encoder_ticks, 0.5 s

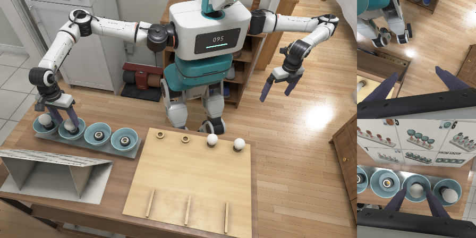R joints 66 116 -76 87 -79 83 2, 196 -688 132, 0 0 -100, -51 -86 0, 66. L joints 99 65 -89 129 -81 94 -115, 344 250 162, 0 0 -100, 0 100 0, 128. Torso joints 307. Base. Camera 893 -443 935, -57 22 -79, 32 95 3
2797,3369,1183,3038,1146,2988,2072,66,3174,2783,1031,3518,1121,3121,740,128,307,0,0,2048

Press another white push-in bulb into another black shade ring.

2788,3376,1375,3085,1151,3161,2148,66,3174,2783,1031,3518,1121,3121,740,128,307,0,0,2048
